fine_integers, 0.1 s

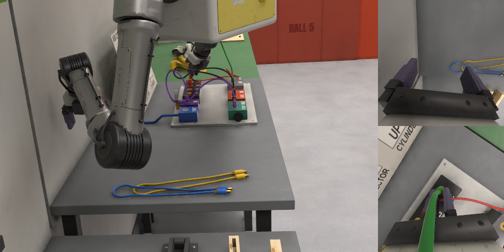R 592 -614 102, 54 -10 -84, -17 -98 0, 13. L 308 222 188, 13 -20 -97, -86 -51 -1, 94. Base. Camera -772 1081 665, 60 -72 -35, -78 -62 -6
59216,-61376,10175,29505,-2555,8727,1349,30787,22220,18816,26124,-15003,3303,9400,0,0,0

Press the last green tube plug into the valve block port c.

59086,-61156,9851,29540,-2556,8667,0,30741,22247,18839,26126,-15004,3298,9400,10,-3,2
